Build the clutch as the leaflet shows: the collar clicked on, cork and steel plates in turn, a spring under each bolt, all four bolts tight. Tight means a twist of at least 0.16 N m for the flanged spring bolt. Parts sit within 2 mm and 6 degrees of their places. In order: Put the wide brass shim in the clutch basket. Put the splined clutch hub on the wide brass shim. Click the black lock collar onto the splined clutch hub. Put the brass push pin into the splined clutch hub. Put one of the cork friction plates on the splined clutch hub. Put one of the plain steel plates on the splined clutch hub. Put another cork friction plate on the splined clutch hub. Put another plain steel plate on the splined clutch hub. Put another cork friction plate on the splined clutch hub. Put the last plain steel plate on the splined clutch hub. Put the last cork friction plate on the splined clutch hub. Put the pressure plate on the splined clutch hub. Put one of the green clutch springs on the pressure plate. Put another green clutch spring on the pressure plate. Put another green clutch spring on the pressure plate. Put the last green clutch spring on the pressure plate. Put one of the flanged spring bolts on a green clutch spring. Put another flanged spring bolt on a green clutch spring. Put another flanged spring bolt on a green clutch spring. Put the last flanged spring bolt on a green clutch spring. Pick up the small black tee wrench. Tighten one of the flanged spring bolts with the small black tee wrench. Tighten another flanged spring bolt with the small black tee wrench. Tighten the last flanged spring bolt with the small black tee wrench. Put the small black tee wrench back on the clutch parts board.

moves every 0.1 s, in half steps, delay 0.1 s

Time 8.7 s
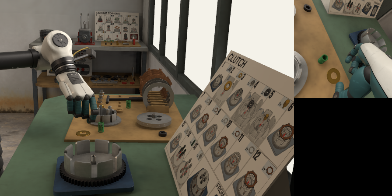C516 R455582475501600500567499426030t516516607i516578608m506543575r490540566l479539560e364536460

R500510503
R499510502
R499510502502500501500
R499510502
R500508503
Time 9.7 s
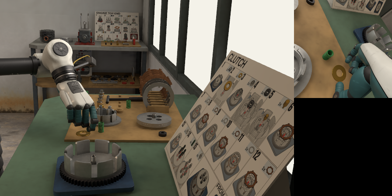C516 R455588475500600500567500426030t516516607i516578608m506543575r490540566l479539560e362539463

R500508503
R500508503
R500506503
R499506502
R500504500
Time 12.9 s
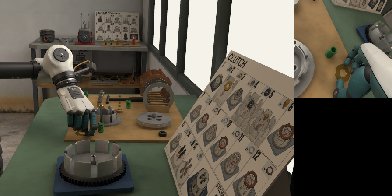C516 R455591475499600500567500426019t517522607i517569608m506544565r490541558l479540552e362540465

R499492502m500501498r500501499l500501499
R499486502
R500480500
R500476500r499501499l500501499
R502466494500502500500
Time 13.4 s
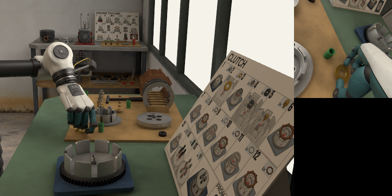C516 R455588475499600500567500426020t517522607i517569608m506545563r490542557l478541551e362539463

R506452487500506500500
R515442461497516500500
R524442435496526502500
R533446411496532502500
R539450396496536502500
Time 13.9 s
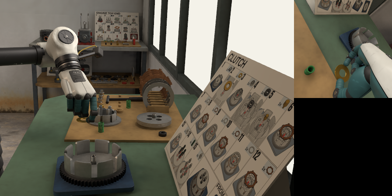C516 R459576462499600498554499416020t517522607i517569608m506545563r490542556l478542551e371527451

R538460387495536503500
R538468382496534502500
R531480387498532499500
R526488390502532497500
R517498408504528495500
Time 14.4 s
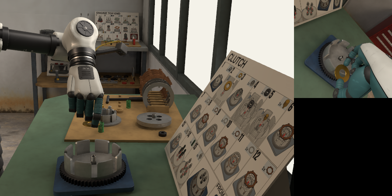C516 R468570432497600498527499404020t517522607i517569608m506545563r490542556l478542551e382511442

R510506429504522495500
R504516460502514497500
R501522483
R498520499
hold
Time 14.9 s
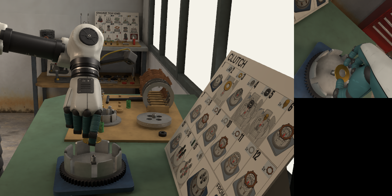C516 R470574422499600501516501401020t517522607i517569608m506545563r490542556l478542551e384513444

hold
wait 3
R497496500
hold
hold
hold
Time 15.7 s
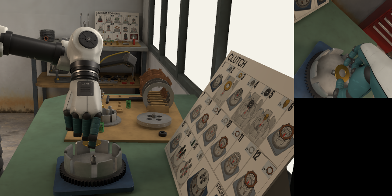C516 R470575422500600501516501401020t517522607i517569608m506545563r490542556l478542551e384513444

Rt499506497r500501500
R500498497
R502500494
R503502492
R504504495
R501506498
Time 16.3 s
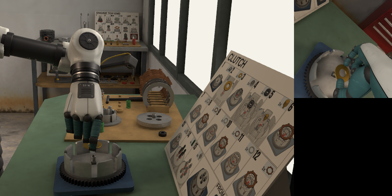C516 R470576420499600501516501401020t517522607i517569609m506545563r490543556l478542551e385514445

R500508500
R497510500
R499508502
R499508502
R499508502
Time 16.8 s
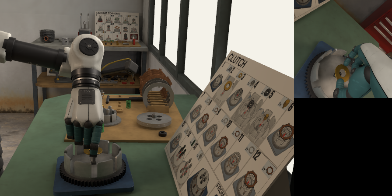C516 R471579420499600501516501401020t517522607i517569609m506545563r490543556l478542551e386517448

R498508503
R499506502
R499504502
R499504502
R498504503
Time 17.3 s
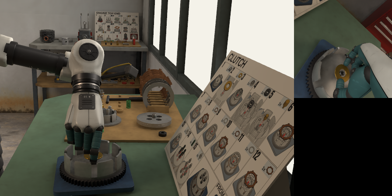C516 R471582420500600501516501401020t517522607i517569609m506545563r490543556l478542551e386518450

R498506503
R497506500
R497506500
R499504502
R499502502
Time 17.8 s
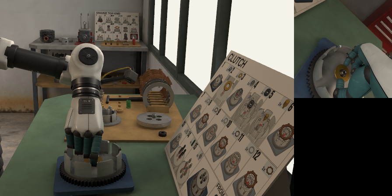C516 R471584420500600501516501401020t517522607i517569609m506545563r490543556l478542551e386520451

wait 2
Rt499505498
Rt500502499i501496498
R498494503t500499500i500501500
Rt500497500i500503500
Rt499495500i499505500
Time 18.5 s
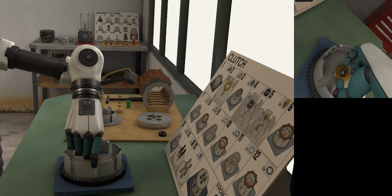C516 R471584420500600501516501401021t517521607i517570608m506545563r490543556l478542551e386520451

Ri499506500m500499503r500499502l500499502
R499494502i499504499m500500506r500497504l500499503
R499484502t500499499m500500506r500498506l501498506
R499472502m500500506r500499504l500499504
R498466503m500500505r500500502
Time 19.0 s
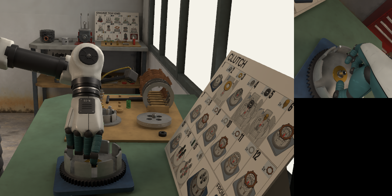C516 R471582420500600501516501401026t516519606i516576608m506544570r490540562l478540556e386519450

R498464503m500499504r500500502l500500502
R499462502m500500503r500500502
R499462502r500500502
R499458502r500500502l501500502
R498460503r500500502
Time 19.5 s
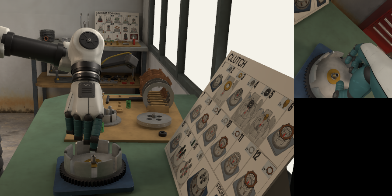C516 R471573420500600501516501401027t516518606i516576608m506544574r490540564l478540558e385512444

R498470503r500500502
Rl500499501
hold
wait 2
R499496502t500499504i500503505m500500504
Rt502492512i501512514m499504522
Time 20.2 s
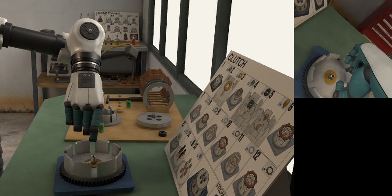C516 R471570420500600501516501401027t516518606i516576608m506544574r490540566l478539560e385509442

Rt500481517i503523516m499527543
Rt498473513i505524511m500552545
Rt500478506i506517503m501556529
Rt499487500i505504501m501537509
Rt499496499i503501500m501518500
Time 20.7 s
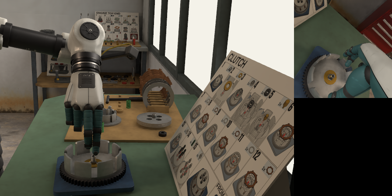C516 R471570420500600501516501401095t516490624i521605624m506595626r490540566l478539560e385509442

hold
R499496504t499504501i501496500m500498500
R501496521502490501500
R504494544500478503500
R506472569498466503500t500506501i500499500m500499500
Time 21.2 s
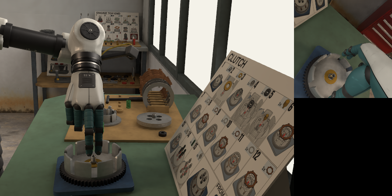C516 R471570423499600501520501402094t515492624i524600625m506601625r490540566l478539560e385509441

R506450589494458501500t500501500i500501500m500499500
R501436605493452499500
R489442619493448499500
R482462629496446499500
R477488632498446499500
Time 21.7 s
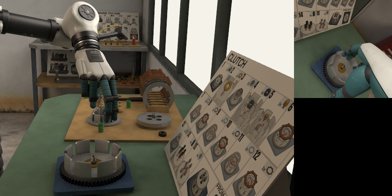C516 R471558447500600495557496418092t515493624i524601625m506600625r490540566l478539560e382502436

R480512635501446498500
R488524634504446498500
R494530630506446499500
R495530629504444501500
R493526615503446502500
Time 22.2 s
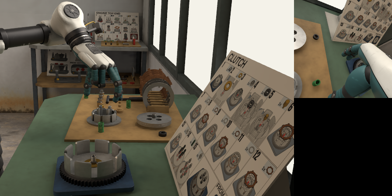C516 R468563481503600497589497454092t515493624i524601625m506600625r490540566l478539560e374531457

R492524601502448504500
R492526578502454504500
R494528556503464502500
R495534532503478502500
R497534513
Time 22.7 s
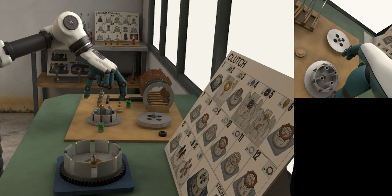C516 R466570502500600500600500492092t515493624i524601625m506600625r490540566l478539560e371540470

R498522506500498500500
hold
R499498502
hold
hold
hold
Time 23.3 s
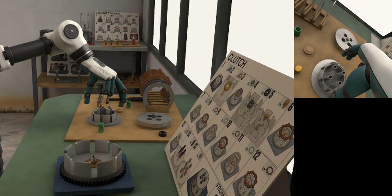C516 R466574503500600500600500494092t515493624i524601625m506600625r490540566l478539560e370541471

R499510502500504500500
R499524502500508500500
R499528502500508500500
R499524502
R499520502501502498500
R499518502
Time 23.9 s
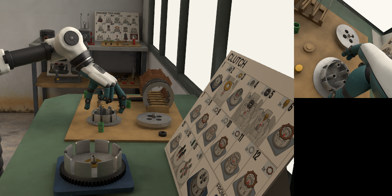C516 R466580503500600500599500489092t515493624i524601625m506600625r490540566l478539560e368543475

R497510500
hold
R499498502
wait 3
Rt500506500i500494500m500496500
hold
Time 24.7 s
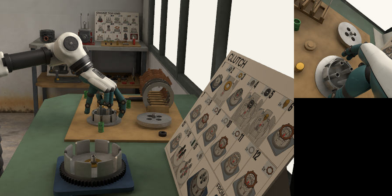C516 R466583503500600501599500489090t515494624i524599625m506600625r490540566l478539560e367543475

Ri500494500m500495500
Rt500505500i500494500m500495500
Rt500505500i500494500m500495500
Rt500505500i500494500m500495500
Rt500505500i500499500m500495500
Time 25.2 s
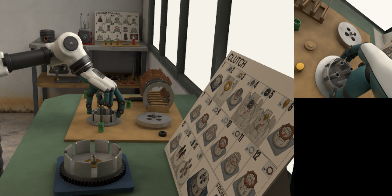C516 R466583503500600501599500489073t515502624i524590625m506591625r490540566l478539560e367543475

Rt499500500m500495500
Rt500505501i499496501m500498500
Rt501517500i499490500m500493499r500500498l501501498
Rt502529498i499485500m500489498r500500497
Rt502532496i499484499m500486498l501501497
Ri499484499r500500497l501500497
Ri499483499m500486498r500500497
Rl500500498
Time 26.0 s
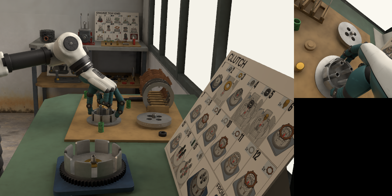C516 R466583503500600501599500489069t515505624i524589625m506589625r490540561l479539556e367543475

Rr500500497l500500498
R502496501
Rr500501497l500501498
hold
hold
R499488502t503530497r500501498l500501498
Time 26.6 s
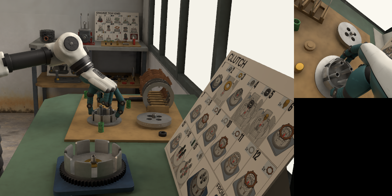C516 R466583503500600501599500489069t515505624i524589625m506589625r490541558l479541553e367543475

R499478502
R500468497500502500500
R500464490500506500500r499501499
R502462471499516502500
R503464454499524502500
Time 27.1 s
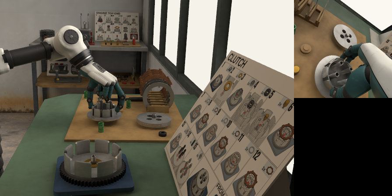C516 R467576500500600500599500483069t516505625i524589625m506589625r490542556l478541551e369541471

R506466438500532500500
R508468429500536500500
R510470423500538500500
R509472421497540500500
R510472416496540499500
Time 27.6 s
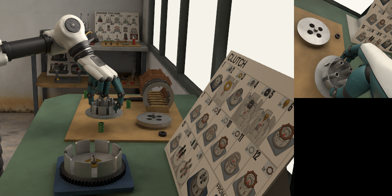C516 R469570481500600500589500454069t516505625i524589625m506589625r490542556l478541551e374531457

R511472412496538499500
R512472408494538501500
R512474405495538503500
R510476403495540503500
R508478404496540502500
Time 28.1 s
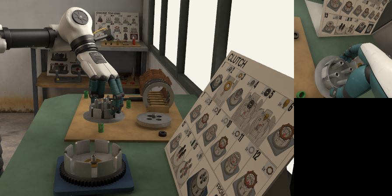C516 R472564457498600497567499426069t516505625i524589625m506589625r490542556l478541551e381516444

R504482408497538500500
R501484412500538500500
R499488418501538498500
R498490419501538498500
R494494424501538498500
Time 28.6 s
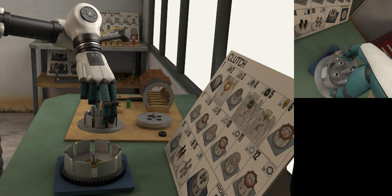C516 R472562434498600498538499408069t516505625i524589625m506589625r490542556l478541551e385503438

R492498433501536496500
R491502444501530496500
R492508458501522496500t501530497m500487499r500501500
R493516477500512497500
R495522493
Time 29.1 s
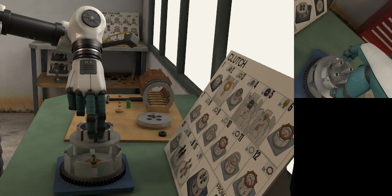C516 R471565420501600500516500401069t516505625i524589625m506589625r490543556l478541551e385503438

R497514500
hold
hold
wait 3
R496494502
hold
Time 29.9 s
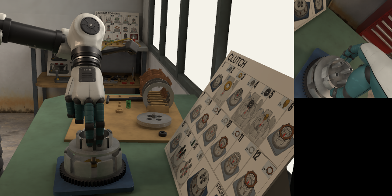C516 R471567420501600500516499401069t516505625i524589625m506589625r490543556l478541551e385506440

hold
hold
R497498500
R497502500500498503500
R496506502499494504500
R496504502
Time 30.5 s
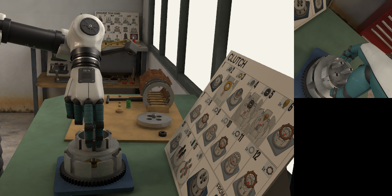C516 R471568420499600500517500401069t516505625i524589625m506589625r490543556l478542551e385507441

R499504502
R499504502
R498506503
R496506502
R499504502
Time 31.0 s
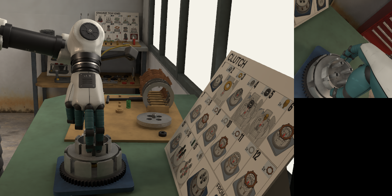C516 R470571420498600499518500402069t516505625i524589625m506589625r490543556l478541551e385510442

R499502502
R499502502
R499502502
R499504502
R498504503
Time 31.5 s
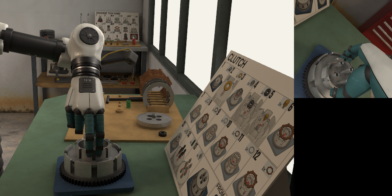C516 R471573420499600499518500402069t516505625i524589625m506589625r490543556l478542551e385512444

R496504502
R499504502
R499506502
R499504502
R499500502
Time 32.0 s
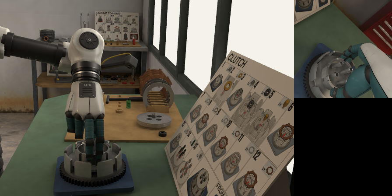C516 R471576420498600499518500402069t516505625i524589625m506589625r490543556l478541551e385514446

hold
R496496502
hold
hold
R499494502t501529497i498484499
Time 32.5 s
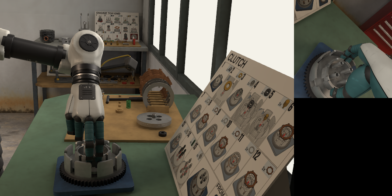C516 R470576420499600499518499402069t515505625i524589625m506589626r490543556l478541551e385515446

Rt500514500i499493500m500494500
Rt500499500i500501500m500501500
Rt500498500i500503500m500502500
Rt500496500i500504500m500504500
hold
R499494502m500502500
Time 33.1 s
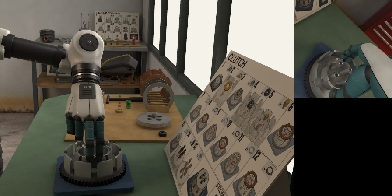C516 R471576420499600499518499402076t515501624i524592625m506592626r490543556l478541551e385514446

R499486502r500498503l500499501
R499476502
R497470500t500501500r500498504l501498505
R498468503r500499506
R498468503
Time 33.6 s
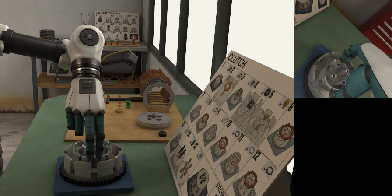C516 R471572420499600499519499402078t515500624i524593625m506593626r490541560l478540554e385510442

R498468503r500500504l500500502
R499476502l500500502
R499488502i499500500r500500502
Rl500500502
hold
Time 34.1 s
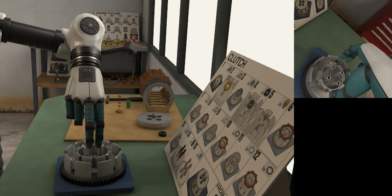C516 R471567420499600499518499402078t515500624i523593625m506593626r490540566l478539558e385506440

hold
Rm500499499l501500501
Rt500497500i498504500m499487497
Rt500493500i495508500m499464482
Rt500489499i493511499m500456463
Rt500490498i494508498m501466454
hold
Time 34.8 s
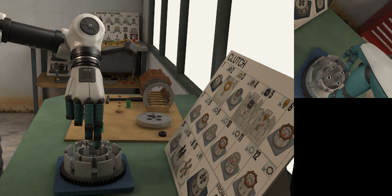C516 R471567420499600499518499402071t515492624i518603625m505552599r490540566l479539559e385506440

hold
Rt500499500m500499495
hold
hold
R513492516503490500500t500505501i500499500
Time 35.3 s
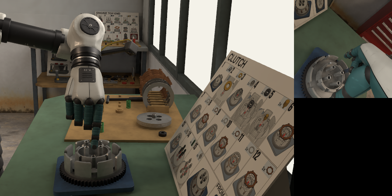C516 R471567420499600499518499402070t515487623i516601625m506544574r490540566l479539559e385506440

R531482532503480500500t500512501i500489500
R549460551502470501500t500512501
R555440566499466502500t500514500
R554440576498462499500t500513500i500492499
R551454584500460497500t500513500i500488500
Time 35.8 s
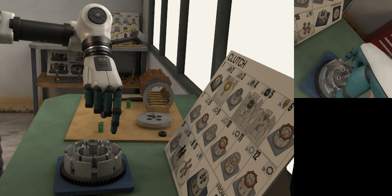C516 R481559431498600500540501408049t515503624i516590625m506544574r490540566l479539559e391511446

R552486595501460496500t500513500i500487500
R556514603502460494500t500512500i500488500
R558538607502462494500t500510500i500493500
R559548609502462494500t500507500i500495500
R562552605501460498500t500501500i500496500
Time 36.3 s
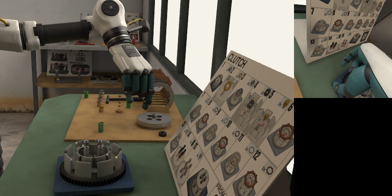C516 R496561456501600501569500428023t515521624i516573625m506544574r490540566l479539559e398524468

R564552599500458500500t500502500i499497500
R555554582497464500500t501508498i501490498m500500499r500500499l500500499
R541558561497472500500t500502500i500499500m500500501r501500500l500500501
R522554533497484500500t500510498i501489498m500500499r500500499l500500499
R506544512498494499500t499497501i499504501m500500501r500500501l500500501
